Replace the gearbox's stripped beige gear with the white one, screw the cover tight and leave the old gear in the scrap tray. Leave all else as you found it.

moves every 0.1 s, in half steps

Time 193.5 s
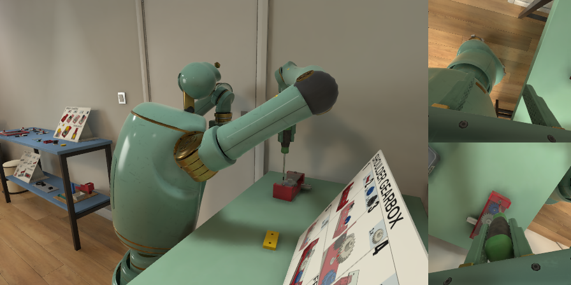C513 R560546451501600499403500478029e553503380 L508564485500600500583500444075e507504557

R500498500500384500500
R500498500500384500500
R502498501500392500500
R500498500500430500500
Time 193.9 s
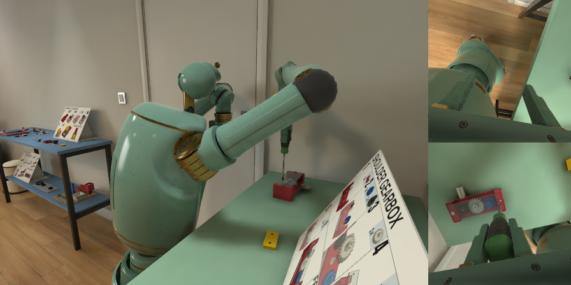C513 R560546451501600499448500415029e552502380 L508564485500600500583500444075e507504557

hold
R498500499500496500500
hold
hold
R500506500
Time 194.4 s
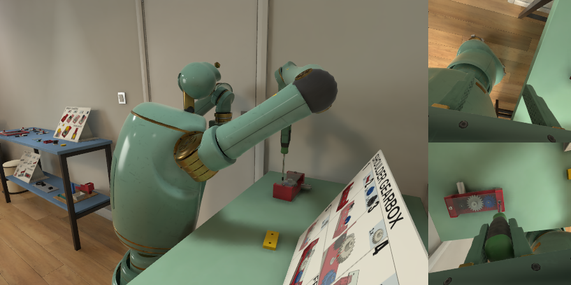C513 R560546451501600499452500412029e552502380 L508564485500600500583500444075e507504557

R500516500
R500520500
R500518500500508500500
R498512499500548500500
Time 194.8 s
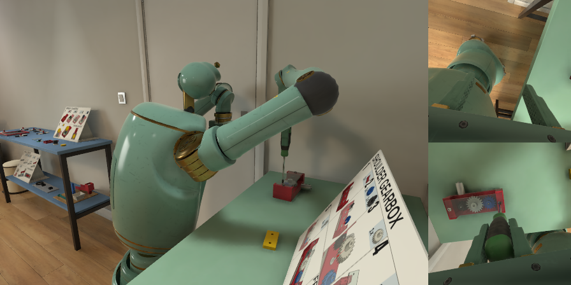C513 R560548451501600499450500413029e553504380 L507564485500600500583500444075e507504557

R499514497500590500500
R501514498499612502500e503506497
R501514498499616502500
R498514499499618502500
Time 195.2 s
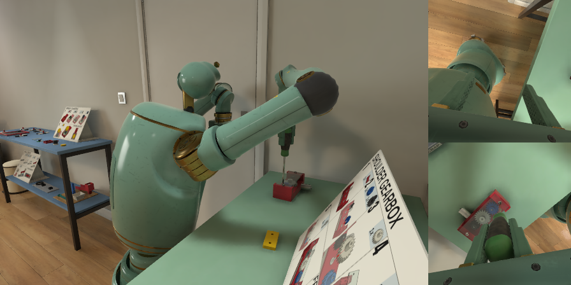C513 R560548451500600499405500469029e553504380 L507564485500600500583500444075e507504557

R498514499499618502500
R498514499499618502500
R498514499499618502500
R497514501499618502500
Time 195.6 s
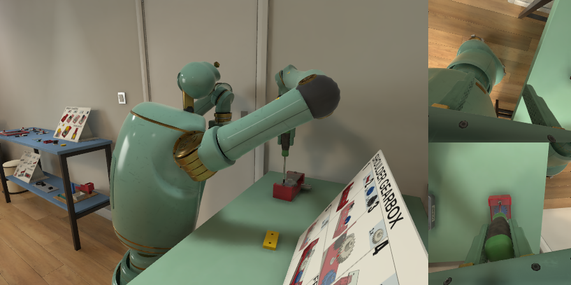C513 R560548451499600499414500551029e554506380 L507564485500600500583500444075e507504557

R499514502499618502500
R499514502499618502500
R499514502501618503500
R500514500501618503500
